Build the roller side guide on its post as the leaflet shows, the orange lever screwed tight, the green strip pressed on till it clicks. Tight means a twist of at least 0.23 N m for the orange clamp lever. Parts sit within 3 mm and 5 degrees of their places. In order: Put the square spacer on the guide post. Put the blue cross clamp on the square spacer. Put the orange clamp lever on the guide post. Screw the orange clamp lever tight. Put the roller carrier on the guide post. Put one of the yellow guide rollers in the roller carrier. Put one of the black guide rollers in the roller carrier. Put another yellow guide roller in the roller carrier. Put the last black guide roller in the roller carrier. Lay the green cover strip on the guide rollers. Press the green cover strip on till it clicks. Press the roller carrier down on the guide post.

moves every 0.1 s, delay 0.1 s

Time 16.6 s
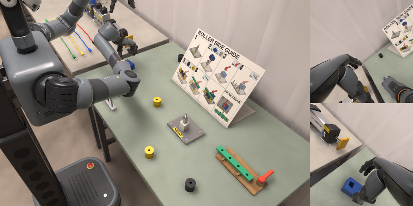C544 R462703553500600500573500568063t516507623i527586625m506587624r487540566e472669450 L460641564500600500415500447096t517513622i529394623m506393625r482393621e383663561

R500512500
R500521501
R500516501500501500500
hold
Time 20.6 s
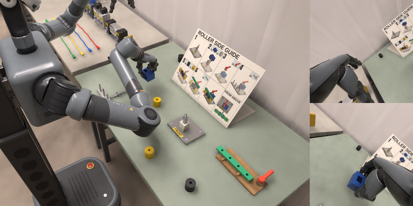C544 R492695502501600501578499562039t516520623i526575624m506575624r487542557e492674401 L460641564500600500415500447096t517513622i529394623m506393625r482393621e383663561

R527489453t503519496r500501500
R527489454499501500500
R528490455500502500500
R528489456500502500500
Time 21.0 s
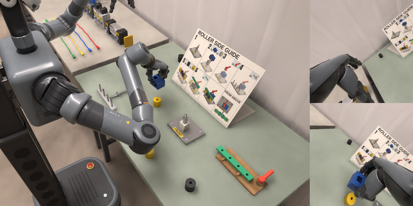C544 R504691482500600500580500561039t517520623i526575624m506575624r486543557e491671380 L460640564500600500415500447096t517513622i529394623m506393625r482393621e383663561

R528488456
R528488455499502500500
R527488454
R527489453499502500500e479476461
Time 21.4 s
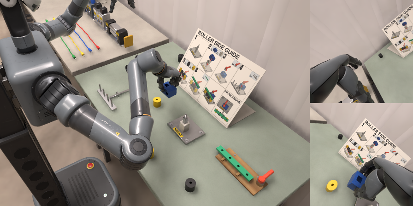C544 R516686463500600501581500558038t517520623i526575624m506575624r486543557e485664361 L460640564500600500415500447096t517513622i529394623m506393625r482393621e383663561

R528490454e478477465
R528491456500502500500e479483472
R526493459
R519503469
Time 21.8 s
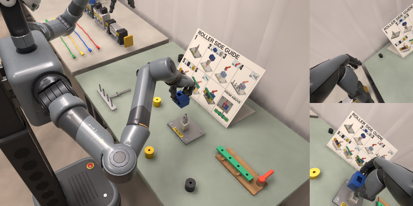C544 R528682443499600501582500557038t517520623i526575624m506575624r486543557e476656346 L460640564500600500415500447096t517513622i529394623m506393625r482393621e383663561

R512513480499501499500
R506514491
R501509498
hold
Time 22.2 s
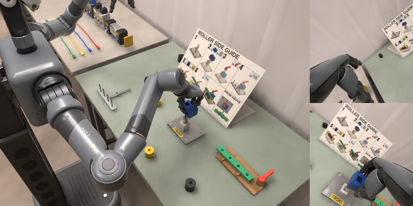C544 R534685433500600500583500556038t517520623i526575624m506575624r486543557e470656342 L460640564500600500415500447096t517513622i529394623m506393625r482393621e383663561

R499501500
hold
hold
R500501500
R499503499
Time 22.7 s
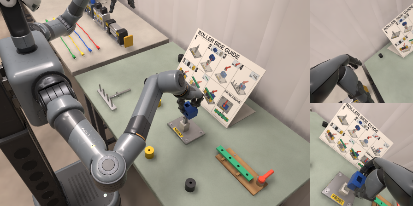C544 R534686433500600500583500556038t517520623i526575624m506575624r486543557e470656342 L460640564500600500415500447096t517513622i529394623m506393625r482393621e383663561

R499505498500499500500
R499505498
R500505498
R500507499
